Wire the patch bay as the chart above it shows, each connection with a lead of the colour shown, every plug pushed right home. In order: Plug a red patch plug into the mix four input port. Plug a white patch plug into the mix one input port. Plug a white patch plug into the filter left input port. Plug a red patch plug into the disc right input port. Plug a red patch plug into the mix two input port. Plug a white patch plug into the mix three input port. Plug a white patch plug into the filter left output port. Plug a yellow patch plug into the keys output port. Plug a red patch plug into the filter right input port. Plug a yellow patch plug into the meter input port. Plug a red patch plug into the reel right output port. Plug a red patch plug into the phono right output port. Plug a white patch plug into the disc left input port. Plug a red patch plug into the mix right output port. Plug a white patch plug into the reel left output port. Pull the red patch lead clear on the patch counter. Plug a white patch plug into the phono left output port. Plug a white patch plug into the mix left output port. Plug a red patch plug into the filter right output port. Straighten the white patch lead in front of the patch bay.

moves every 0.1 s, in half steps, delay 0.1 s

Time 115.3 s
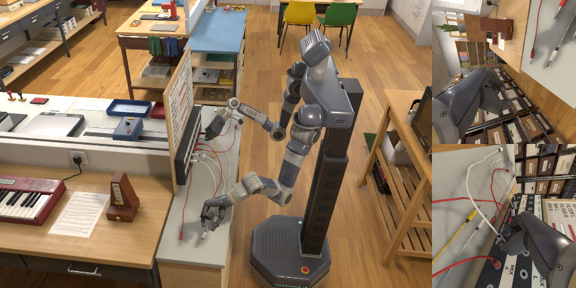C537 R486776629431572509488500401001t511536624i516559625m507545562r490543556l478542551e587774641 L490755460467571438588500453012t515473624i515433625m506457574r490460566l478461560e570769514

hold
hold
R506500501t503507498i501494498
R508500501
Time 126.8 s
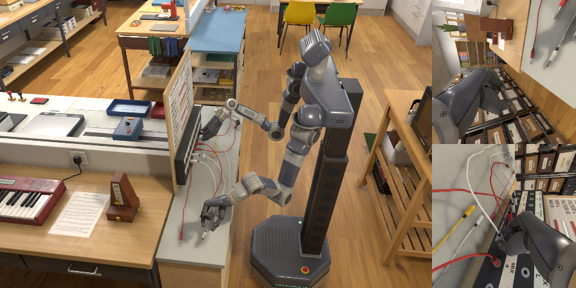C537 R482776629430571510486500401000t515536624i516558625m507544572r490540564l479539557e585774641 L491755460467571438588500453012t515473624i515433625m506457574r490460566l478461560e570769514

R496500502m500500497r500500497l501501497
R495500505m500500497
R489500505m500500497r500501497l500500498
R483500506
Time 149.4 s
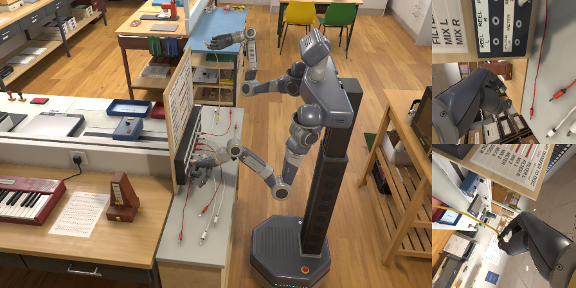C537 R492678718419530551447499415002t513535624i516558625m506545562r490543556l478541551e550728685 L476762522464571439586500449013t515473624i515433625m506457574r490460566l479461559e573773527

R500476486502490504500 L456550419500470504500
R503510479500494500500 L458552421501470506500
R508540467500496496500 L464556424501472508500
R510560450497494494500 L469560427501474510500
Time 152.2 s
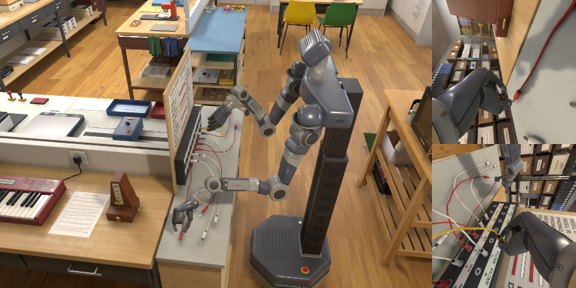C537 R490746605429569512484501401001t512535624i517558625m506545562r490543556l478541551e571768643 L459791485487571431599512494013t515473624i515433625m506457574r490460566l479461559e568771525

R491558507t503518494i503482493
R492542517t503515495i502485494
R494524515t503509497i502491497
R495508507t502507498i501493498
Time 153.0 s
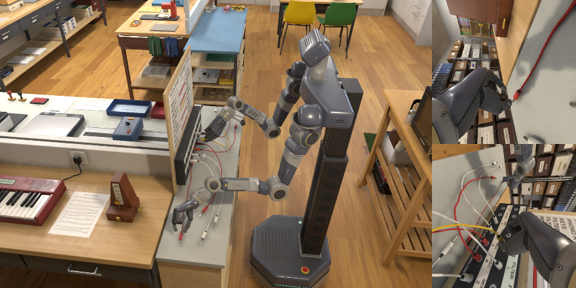C537 R486759604430571510486500401001t512535624i516558626m506545562r490543556l478541551e578771643 L460791485487571431599512494013t515473624i515433625m506457574r490460566l479461559e568771525

hold
hold
hold
hold
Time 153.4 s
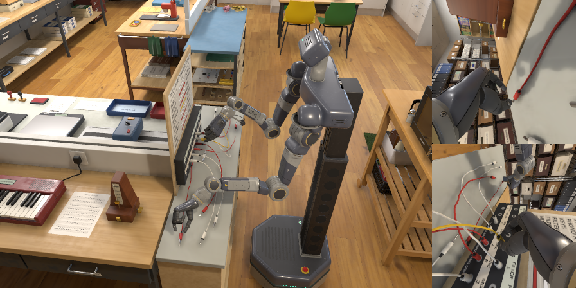C537 R486759604430571510486500401001t512535624i516558626m506545562r490543556l478541551e577771643 L460791485487571431599512494013t515473624i515433625m506457574r490460566l479461559e568771525

R504500501 L502496502
L502496504
hold
hold
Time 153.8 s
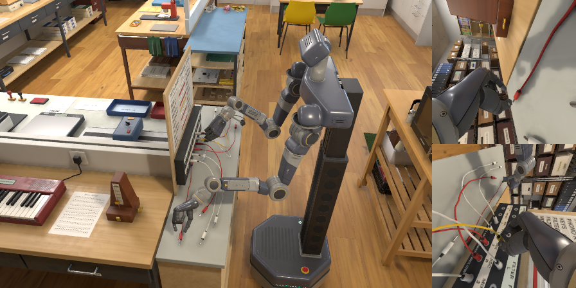C537 R486759604430571510486500401001t512535624i516558626m506545562r490543556l478541551e578771643 L460790485487571431599512494013t515473624i515433625m506457574r490460566l479461559e568771525

hold
hold
R500498502500502496500
R498494500499508490500
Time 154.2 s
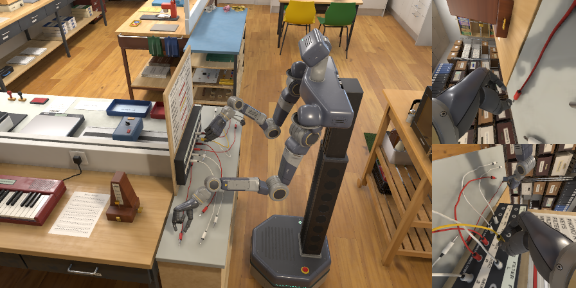C537 R486759604430571510486500401001t512535624i516558626m506545562r490543556l478541551e578771643 L460790485487571431599512493013t515473624i515433625m506457574r490460566l479461559e568771525

R496494499498512486500
R496492499498512484500
R496494500497508488500
R496496502
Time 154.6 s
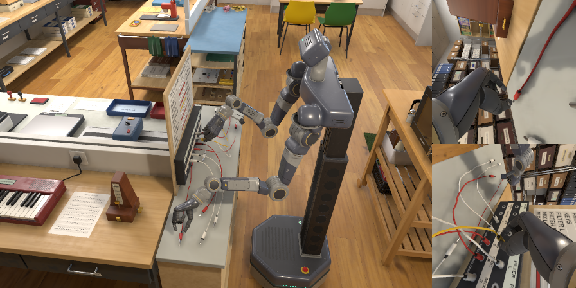C537 R485759604438577514479501402001t512535624i516558626m506545562r490543556l478541551e572769642 L460791485487571431599512493013t515473624i515433625m506457574r490460566l479461559e568771525

R496498502
R496498502
R496498502
R496498500
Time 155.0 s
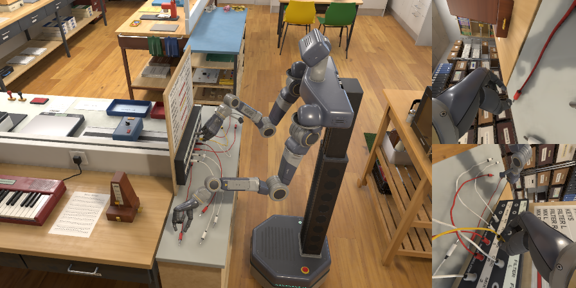C537 R484758604440578514478500403001t512535624i516558626m506545562r490543556l478541551e570768642 L460790485487571431599512494013t515473624i515433625m506457574r490460566l479461559e568771525

R496500500
R496500502
R496498502
R494498503
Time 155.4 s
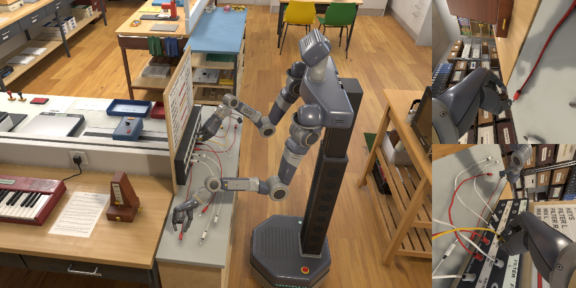C537 R483759604440578514478500403001t512535624i516558626m506545562r490543556l478541551e570768642 L460791485487571431599512494013t515473624i515433625m506457574r490460566l479461559e568771525

R492500503
R492500503
R492498503e493496493
R490498503
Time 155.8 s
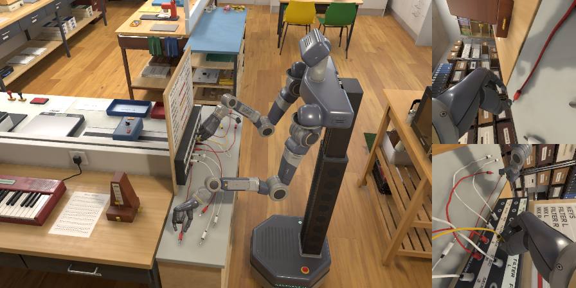C537 R481759605440578514478500403001t513535624i516558626m506545562r490543556l478541551e569767642 L460790485487571431599512494013t515473624i515433625m506457574r490460566l479461559e568771525

R490500503t501509497i501491497
R504498501t501511496i502489496
Rt500512496
R506500501i502488495
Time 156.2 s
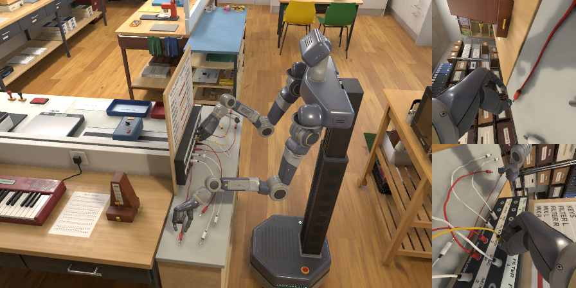C537 R480758605439578514478500403001t513535624i516558625m506545562r490543556l478541551e568767641 L460790485487571431599512494013t515473624i515433625m506457574r490460566l479461559e568771525

Ri502488496
hold
hold
Rt502513496i502487495
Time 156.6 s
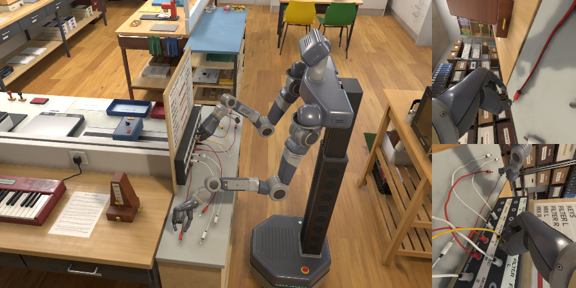C537 R480759605439578514478500403001t512536624i516557625m506545562r490543556l478541551e568767641 L459790485487571431599512493013t515473624i515433625m506457574r490460566l479461559e568771525

Rt503515495i503485494
Rt503516495i503484494 L502500500t500499500i500501500
R502500502t503515495i502485494 L502510498t500494499i500506499m500499499r500500499l500500499
R500500502t502510497i501490496 L501520496498498502500t500499500i500501500m500499500r500499500l500500501
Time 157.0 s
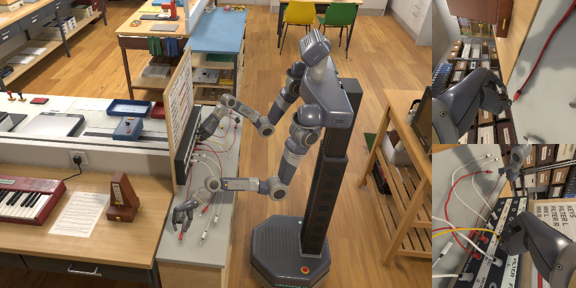C537 R480759605439578514478500403000t512536624i517557625m506545562r490543556l478541551e568767641 L459791485487571431599512493012t515473624i515433625m506457574r490460566l479461559e568771525

Rt500502499i500498499 L501528496t500495499i500505499m500500499r500500499l500500499
R498498502t500498500i501501500 L502528498t500501500i500499500m500500501r500500501l500500501
R500500502500498502500t500497500i500502500 L504524500
R502500502501496506500t500497500i500503500 L504520501
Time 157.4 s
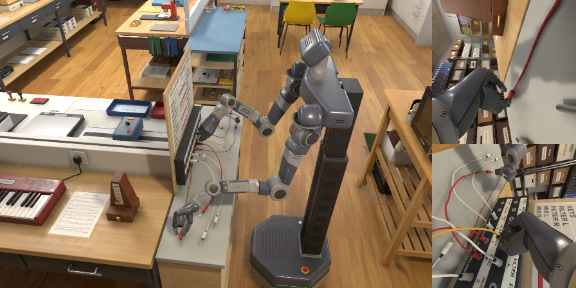C537 R480759605440578514478500403001t512535624i517558625m506545562r490543556l478541551e568767641 L459796484487570430599513494006t515469624i515437625m506457573r490460565l478461559e569772526

R504502503501492510500t500496500i499504500 L502512502
R506504503502490514500m500500501 L502508500
R504504501503490512500t501498500i499503500m500500502r500499502l501498503 Lt503501501
R504502500503494508500t502499500m500499507r500498506l501498505 Lt504501501
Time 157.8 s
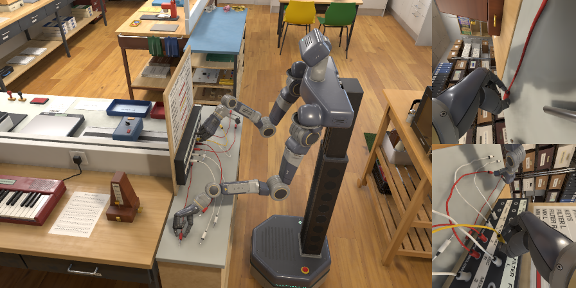C537 R480759605434574511483500401008t512531624i516562625m506545563r490543556l478541551e571768642 L459799484487570430599513494009t512470624i515436625m506456574r490460566l478461560e569772526

R502500500500498504500t502500501m500499505r500499504l500499504
Rt502500501m500499507r501497504l500500502 Lt505502501
Rm500500505r501498504l500500502 Lt506502501
Rt501500500m500500505 Lt504496501i500504501
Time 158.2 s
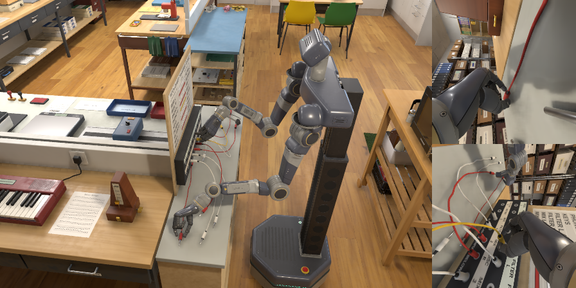C537 R480759605431571510486500401009t514530625i516564625m506544569r490541561l478540556e573769642 L459799484487570430599513494009t512470624i515436625m506456574r490460566l478461560e569772526

Rr500500502 Lt503495500i500504500
Rr499501502l501500503 Lt503494500i500505500
Lt503493500i501506500
hold
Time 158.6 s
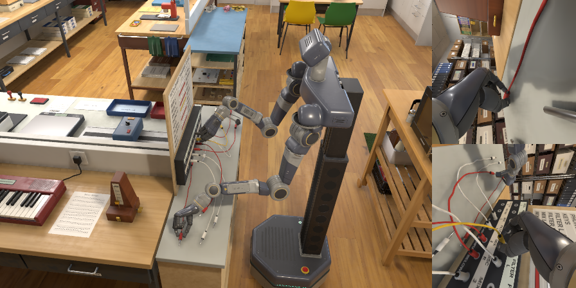C537 R480759605431571510486500401008t515530625i516564625m506543574r490539565l478539558e573769642 L459799484487570430599513494004t512467624i516439625m506456574r490460566l478461560e569772526

Lt504497499i500503499
Lt504490496i501509496m500500498r500500498l501500498
Lt505483494i502516493m500500497r500500497l501500497
Lt506480493i503517493m500500497r500500497
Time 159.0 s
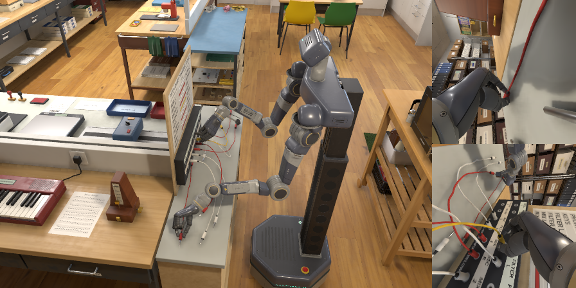C537 R480759605431571510486500401009t515530625i516564625m506543574r490540566l479539560e573769642 L459799484487570430599513494002t511466624i516442626m506456574r490460566l479461560e569772526

Li503517493m500500497r500500497l501500497
Lm500500497r500500497
Lm500500497r500500497l501500498
Lm500500497r500500497l500500498
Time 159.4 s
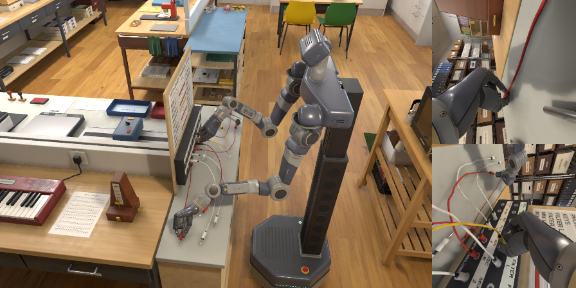C537 R480759605431571510486500401009t515530625i516564625m506543574r490540566l479539560e573769642 L459799484487570430599513494001t511465624i516442625m506456570r490460562l479461556e569772526

hold
Lm500500497r500499497l500500498
Rt500506500i500495500
Lm500500497l500499498
R500498500i500495500
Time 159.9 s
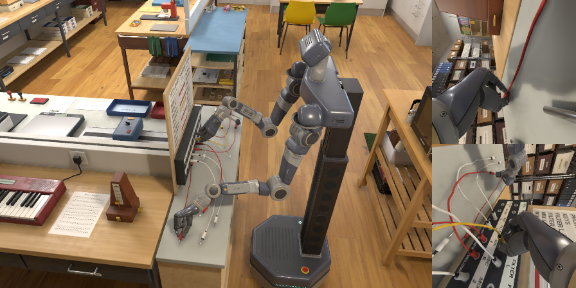C537 R480759605431571510486500401005t515533625i516562626m506543574r490540566l479539560e573769642 L459799484487570430599513494001t511465624i516442625m506456566r491459558l479461553e569772526

Rt500501500i500496500 Lm500499497r499499499l500499499
Rt501510497i501491497m500500499r500500499l500500499
R500500502t502522491i504480491m500500497r500500497l500500497
R498500502t504532485i506470484 Lr500499499l500499499
Rt504531485m500500497r500500497l501500497
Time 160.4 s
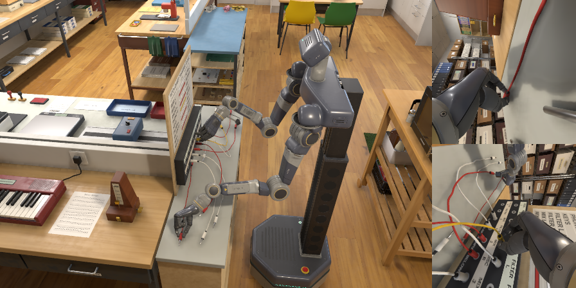C537 R480759605431571510486500401001t515535624i516558625m506544573r490540565l479540558e573769642 L459799484487570430599513494001t511465624i516442625m506455563r490459557l478460551e569772526

R498500500m500500497r500500497
R494500501m500500497l501501498
R490500503m500500497r500500497l500500498
R485500506 L502504502
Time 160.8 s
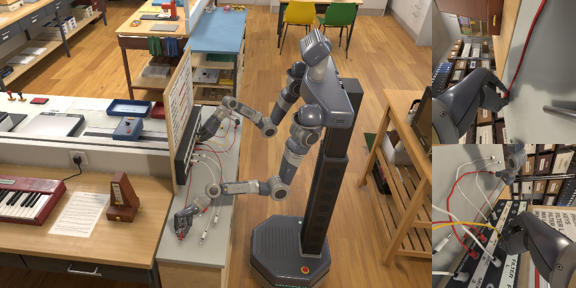C537 R480759605431571510486500401000t516537624i516558625m506544569r490540561l479540555e572769642 L459799484487570430599513494001t511465624i516442625m506455563r490458556l478459551e569772526

R481500506500500502500m500500497r500501497l500500498
R481500506
R479500507m500500497r500501498l500501498
R475502507
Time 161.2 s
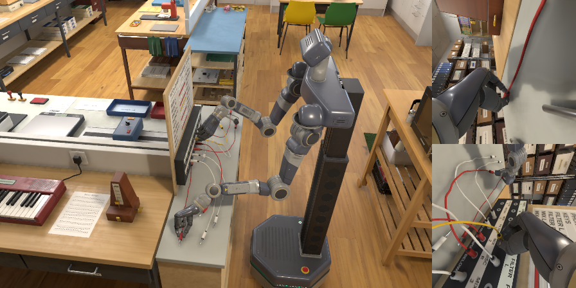C537 R478759605431571510487500401000t517537624i516558625m507544566r490540558l478540553e571768643 L460799484487570430599513494001t511464624i516442625m506455563r490458556l478459551e569772526

R473502509
R479502509500502502500m500501498r500501499l500501499
R483502506t501520492i503480492m500501499
R489502505t500505499i500495499m500500501r500500501l500500501
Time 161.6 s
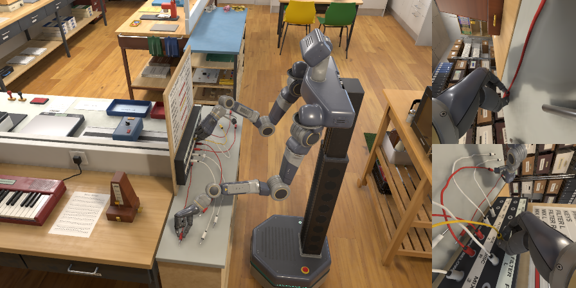C537 R475759606431571510486500401000t517537624i517558625m507544563r490541557l478541551e569767643 L460799484487570430599513494001t511465624i516442625m506455563r490458556l478459551e569772526

R491502505t500499500i500501500m500499501r500499501l500499501
R495502505500502502500t499498500i500502500
R500502504t499497500i500503500
Rt499493500i500504500m500500501r500500501
